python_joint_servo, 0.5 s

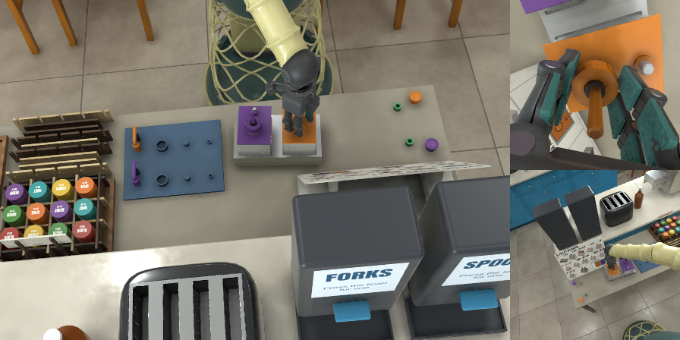R joints 148 -6 27 97 -12 -52 159, 715 67 949, 1 0 -100, -81 58 0, 41. Torso joints 481. Camera 1534 -13 2289, -46 -3 -89, 5 100 -5
arm.servo_j([2.575, -0.106, 0.473, 1.686, -0.213, -0.905, 2.780])
arm.gripper.move(0.041)
torso.move(0.481)

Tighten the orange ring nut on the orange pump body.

arm.servo_j([2.576, -0.110, 0.472, 1.687, -0.210, -0.902, 2.785])
arm.gripper.move(0.055)
